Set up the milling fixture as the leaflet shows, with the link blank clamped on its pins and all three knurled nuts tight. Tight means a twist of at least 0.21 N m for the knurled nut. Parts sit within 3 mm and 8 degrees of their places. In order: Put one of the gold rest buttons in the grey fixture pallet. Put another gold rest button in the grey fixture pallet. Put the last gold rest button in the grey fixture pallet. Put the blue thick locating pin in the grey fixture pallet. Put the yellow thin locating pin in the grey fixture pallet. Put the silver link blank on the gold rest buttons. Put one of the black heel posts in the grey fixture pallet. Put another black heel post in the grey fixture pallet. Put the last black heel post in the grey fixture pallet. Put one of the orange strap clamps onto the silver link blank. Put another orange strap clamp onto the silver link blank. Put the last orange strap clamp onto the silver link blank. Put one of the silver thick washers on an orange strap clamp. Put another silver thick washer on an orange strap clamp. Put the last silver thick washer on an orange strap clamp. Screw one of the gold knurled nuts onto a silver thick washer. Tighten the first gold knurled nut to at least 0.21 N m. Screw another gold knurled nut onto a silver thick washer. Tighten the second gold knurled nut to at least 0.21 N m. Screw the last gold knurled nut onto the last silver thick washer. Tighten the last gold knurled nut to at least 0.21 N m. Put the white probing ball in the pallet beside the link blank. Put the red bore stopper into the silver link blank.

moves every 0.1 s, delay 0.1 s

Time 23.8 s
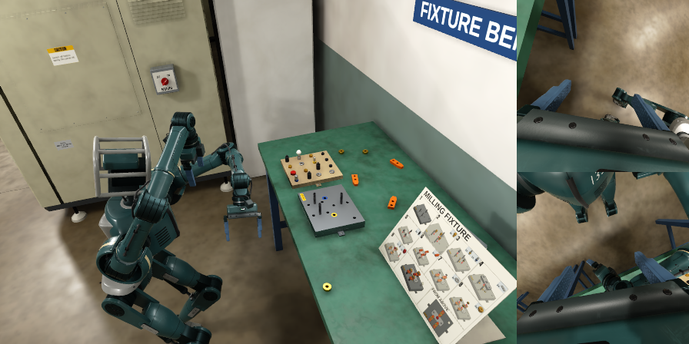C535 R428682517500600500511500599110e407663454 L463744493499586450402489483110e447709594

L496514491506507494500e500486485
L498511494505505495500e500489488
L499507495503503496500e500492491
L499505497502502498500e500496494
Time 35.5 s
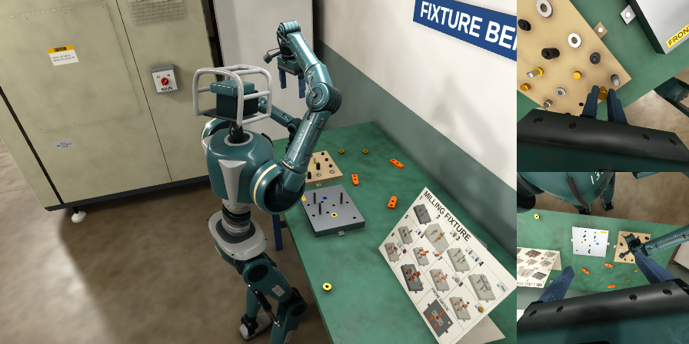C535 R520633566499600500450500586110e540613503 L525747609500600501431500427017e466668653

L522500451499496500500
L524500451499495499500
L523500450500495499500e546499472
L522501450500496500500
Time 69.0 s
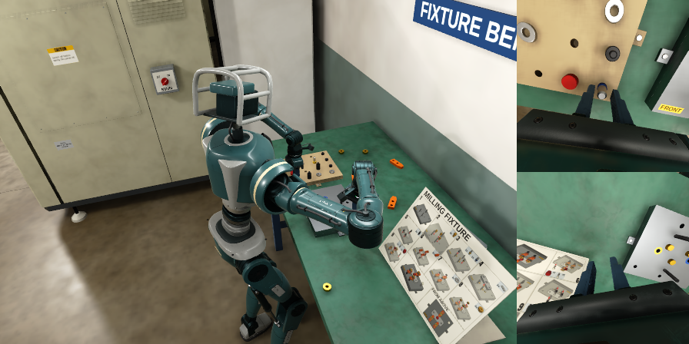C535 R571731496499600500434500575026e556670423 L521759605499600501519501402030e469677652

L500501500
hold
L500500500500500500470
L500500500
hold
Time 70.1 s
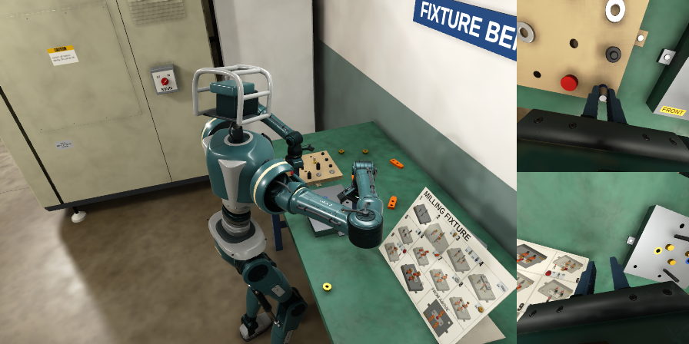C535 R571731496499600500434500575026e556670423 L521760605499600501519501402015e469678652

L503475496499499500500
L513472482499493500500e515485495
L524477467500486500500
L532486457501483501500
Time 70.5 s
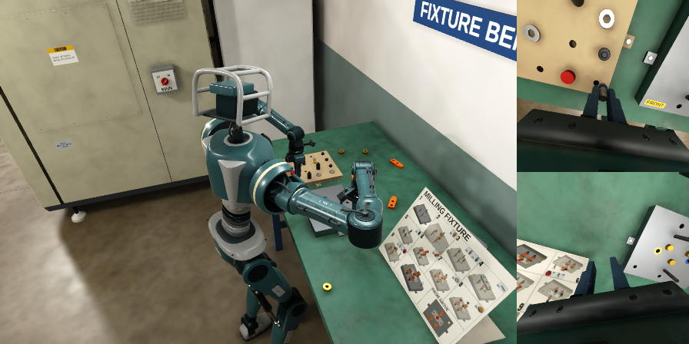C535 R571731496499600500434500575026e556671423 L524751600500600500526500403015e471675651

L535493454500482500500
L534499453499482500500
L533501454500482499500e546503466
L532502455500483499500e542503464
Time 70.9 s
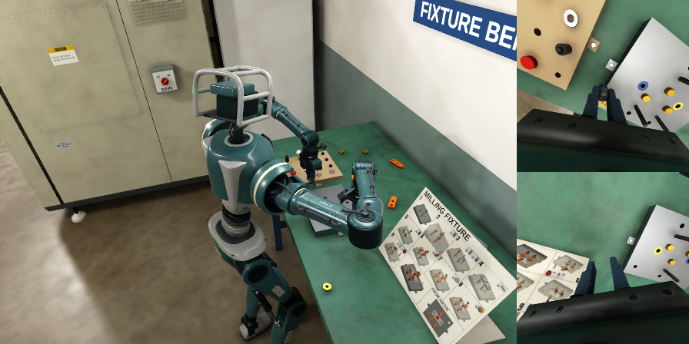C535 R571731496499600500434500575026e556671423 L538749581499600500549501413015e492674640

L530501459500484499500e534504467
L523503468499489499500e525507473
L515506480500495499500e515506481
L508505491500498499500e508503490
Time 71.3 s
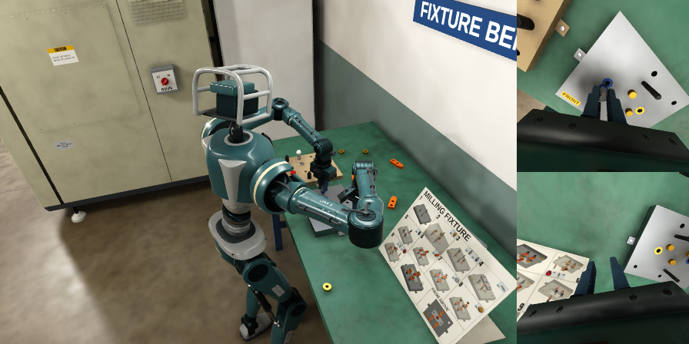C535 R571731496499600500434500575026e556670423 L548750566499600500565501424015e506676626

hold
hold
hold
L500499500
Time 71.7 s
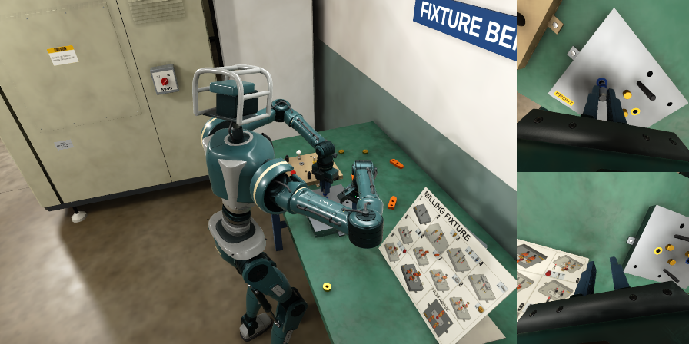C535 R571731496499600500434500575026e556670423 L550751564500600500566501425015e508677624

L500500500
L500501501
L499504503
L499506502
L498508501
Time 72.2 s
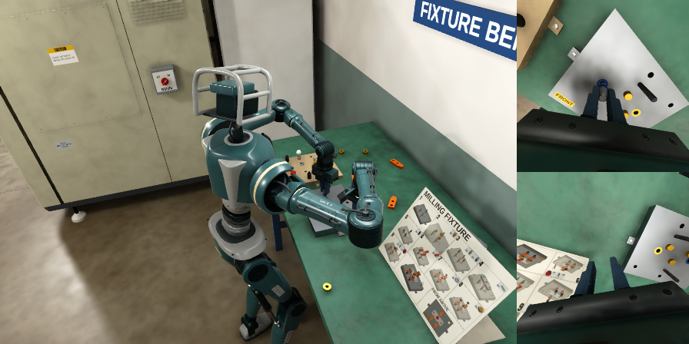C535 R571731496499600500434500575026e556670423 L549752565500600500566501425015e508677624

hold
L500502500
L499501500500500501500
hold
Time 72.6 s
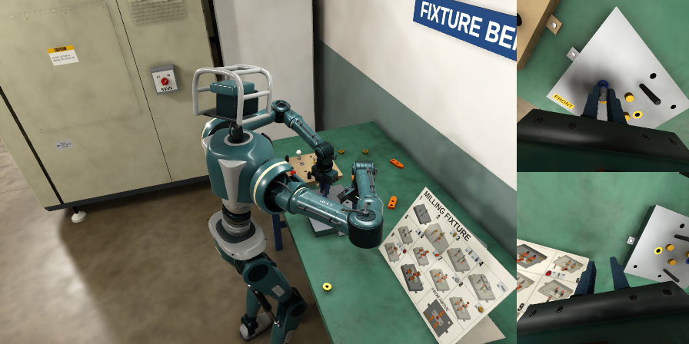C535 R571731496499600500434500575026e556670423 L549754565500600500566500425015e508678624

hold
L500501500
L500502500
L500505499
L499507499
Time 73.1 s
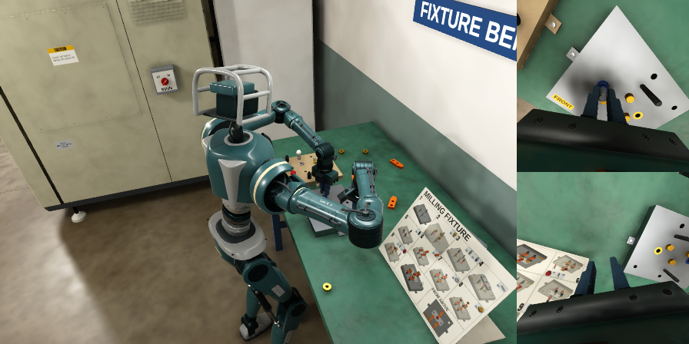C535 R571731496499600500434500575026e556670423 L549754565499600500566501425015e508679624

L500506500
L500504500500500500515
L500503500500500500510
hold
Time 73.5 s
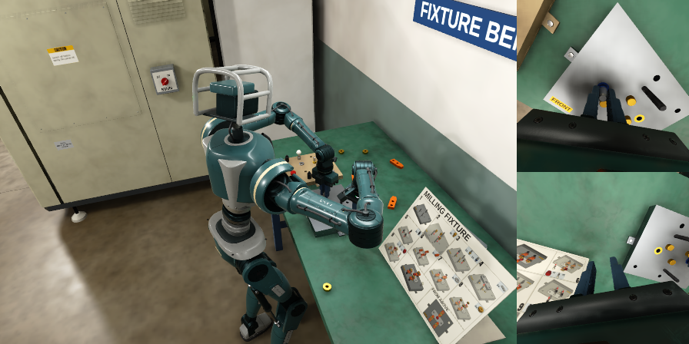C535 R571731496499600500434500575026e556670423 L549757565499600500566501425015e508680623

L500500500
hold
hold
R501500489500491500500 L500488500
R503501478500481500500 L500475500500501500500
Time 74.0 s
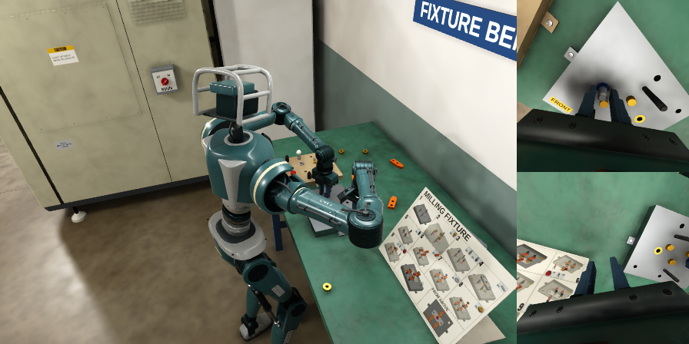C535 R571731496499600500433500574026e556670423 L549757565499600500566501425025e508680623

R505500468500471500500 L499463505500505500500
R506500464500464500500 L498460514500509500500
R507500462500460500500 L497471531500512500500e480481522
R506501462499459500500 L497485544500513500504
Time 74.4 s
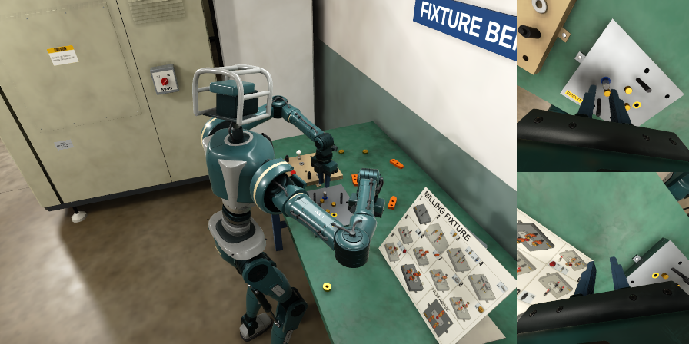C535 R573731483499600500408499539026e546677415 L549742569500600500559500419025e506674627

R506501463499460500500e469522484 L497496551500514501500
R506503465500464500500e472521489 L498501551500514500500
R505505472500475500500e478517493 L498502554500514500497
R503506482499488500500 L497501555500514500500
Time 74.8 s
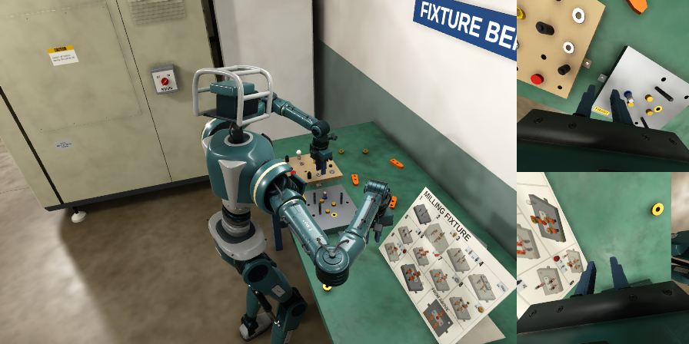C535 R575732467499600500401499486026e532687408 L548740589500600500542500409029e495672638

R501504491 L497502557500514500500
L498502554500514500500
L498500554500514500500
L497499555501514500500e479498510
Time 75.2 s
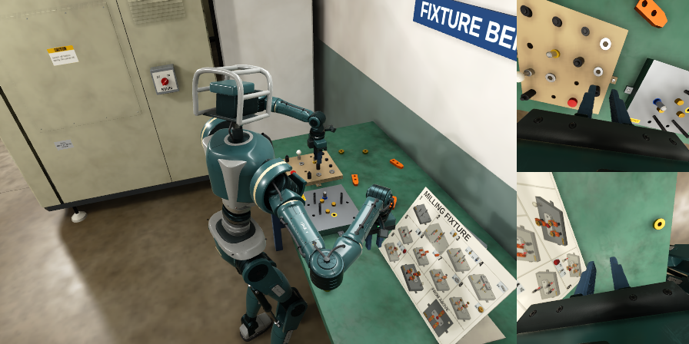C535 R576733464499600499402499480026e529689407 L548741613500600499523499403026e483673646

R500500500 L497501555501514500500
L498503554500514500500
L499514544500513500500
L499523532500511500500
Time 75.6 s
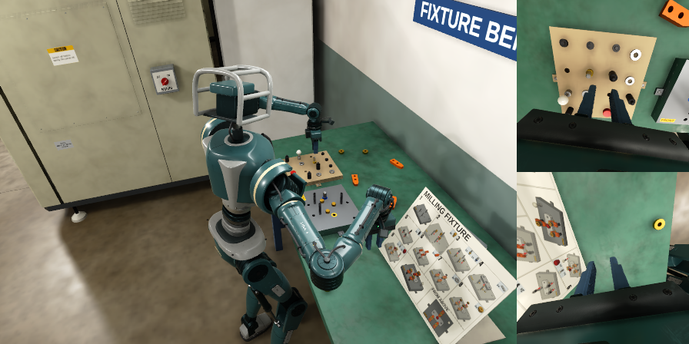C535 R576733464499600499402499480026e529689407 L547741635500600499503499400026e475673650

L499526516501508500500
L499521506501504500500
L499512500
hold
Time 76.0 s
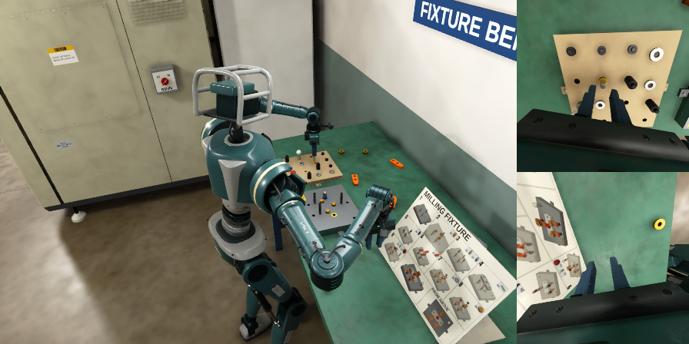C535 R576733464499600499402499480026e529689407 L547751641500600500493500400026e474678650

hold
hold
L501507500
L502514500
L502517500
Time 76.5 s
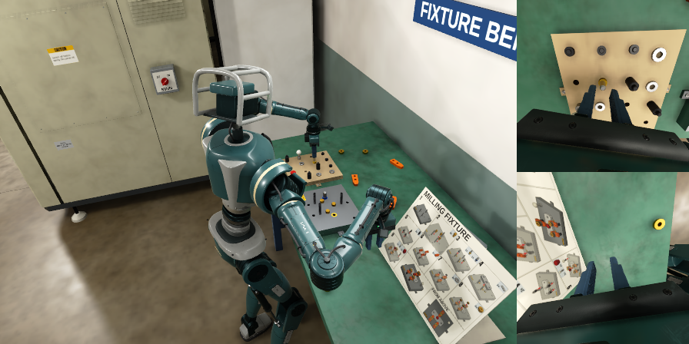C535 R576733464499600499402499480026e529689407 L547753641500600500493500400026e474679650

L501515500e505504498
L500513500
L500509500
L500506500
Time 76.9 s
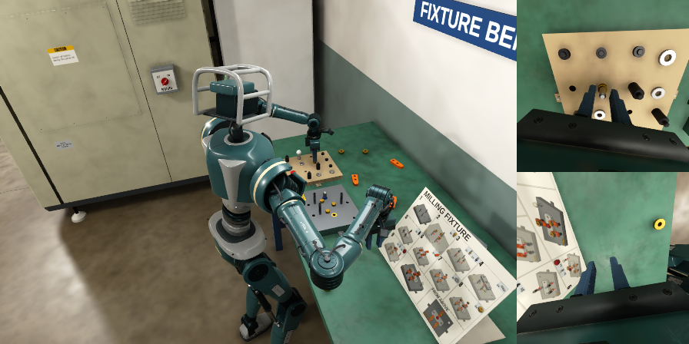C535 R576733464499600499402499480026e529688407 L547759641500600500493500400026e476681649

hold
hold
L500499500500500500474
hold
hold
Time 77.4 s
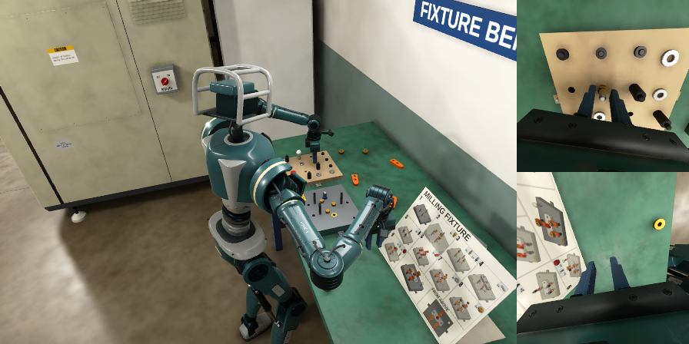C535 R576733464499600499402499480026e529689407 L547760641500600500493500400025e476682649

hold
hold
hold
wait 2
L500487499
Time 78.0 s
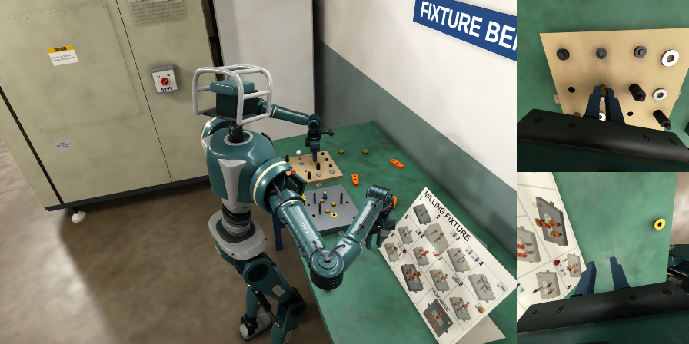C535 R576733464499600499402499480026e529689407 L547760641500600500493500400011e476682649

L500473498
L501458495500502500500
L503454488500503500500
L504462472500503500500e504481498
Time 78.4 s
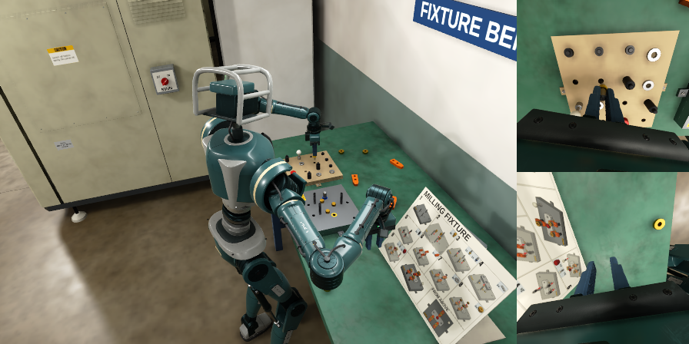C535 R576733464499600499402499480026e529689407 L548747640500600500492500400011e475678650

L504476455500504501500e513485494
L505489444500504501500e517491492
L506497442499504500500e523496489
L505500442499504500500
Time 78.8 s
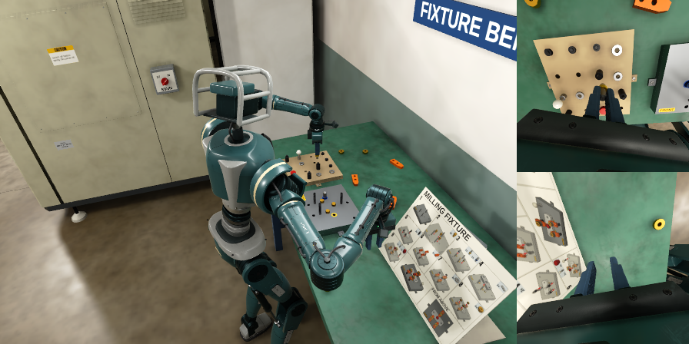C535 R576733464499600499402499480026e529689407 L549738621500600500487500401011e479672648

L504501442500504500500
L505500441500503500500
L506501443499503500500
L507501444499504500500e530499477
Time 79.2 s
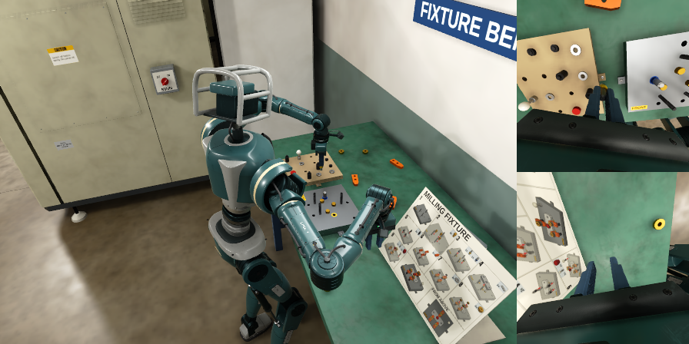C535 R576733464499600499402499480026e529689407 L551739597499600500482500402011e490672642

L506500443500504500500e531496473
L505499443500504500500
L505500443500504500500
L505500445499503500500
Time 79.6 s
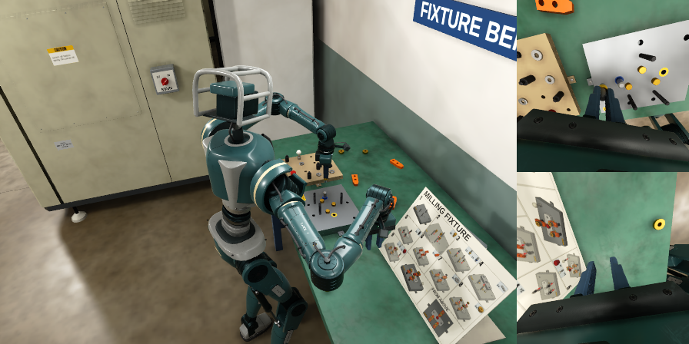C535 R576733464499600499402499480026e529690407 L553739573499600500476500403011e502671630

L506500443499503500500
L506500441500504499500e527501457
L506503441500504499500e525502454
L505512451500504500500e519506459
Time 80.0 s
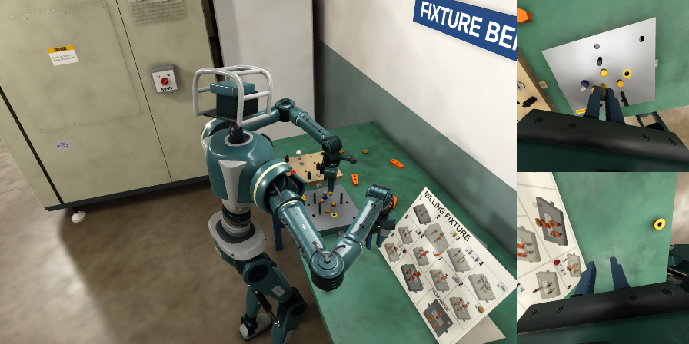C535 R576733464499600499402499480026e529689407 L555739549500600501471500404011e514673614

L504521464499503500500
L502525481
L500521494
L499514500500501500500
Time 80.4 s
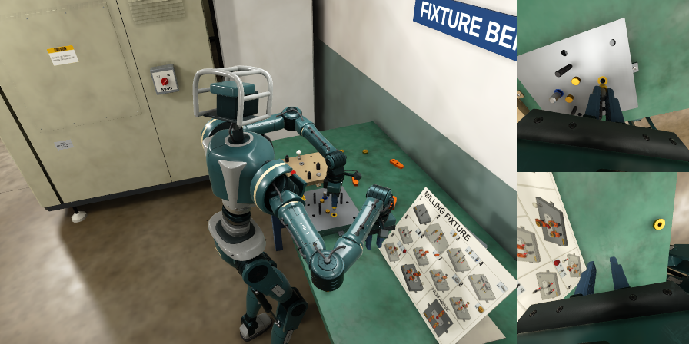C535 R576733464499600499402499480026e529690407 L556747536499600500468500405011e519677600

hold
hold
hold
L500504500
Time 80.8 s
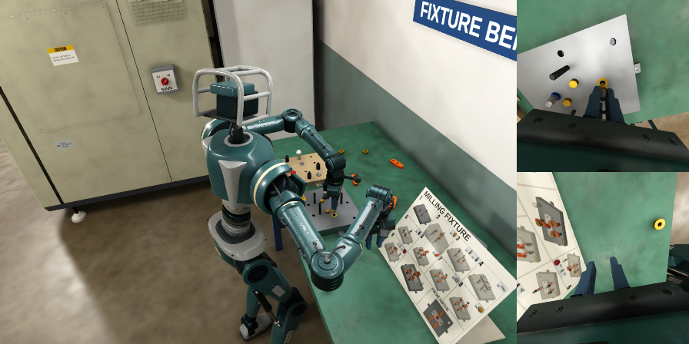C535 R576733464499600499402499480026e529690407 L555750536499600500467500406011e520679600

L500509500
L500511500
L500510500
L500506500
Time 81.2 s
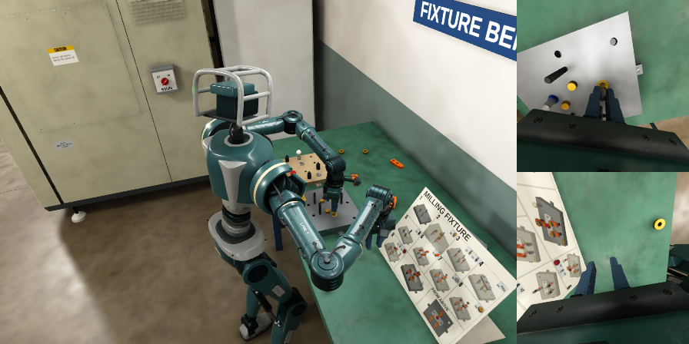C535 R576733464499600499402499480026e529690407 L555753536499600500467500406011e520680600

hold
hold
L500505499
L499509499
L499509500
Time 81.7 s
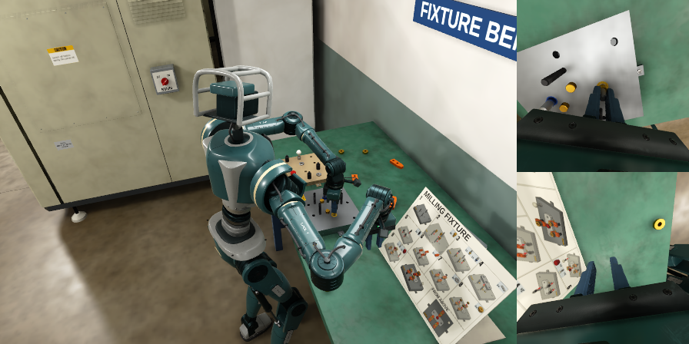C535 R576733464499600499402499480026e529690407 L555755536499600500467500406011e520682599

L500506500499500500515
L500504500500500500510
hold
hold
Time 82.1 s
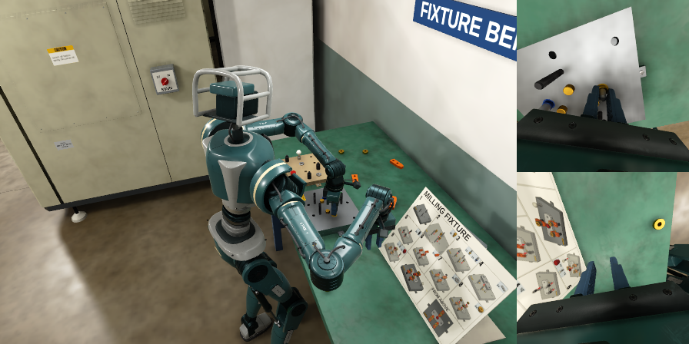C535 R576733464499600499402499480026e529690407 L555758536500600500467500406019e520683599

hold
hold
L500491500
L499482500
L500474500
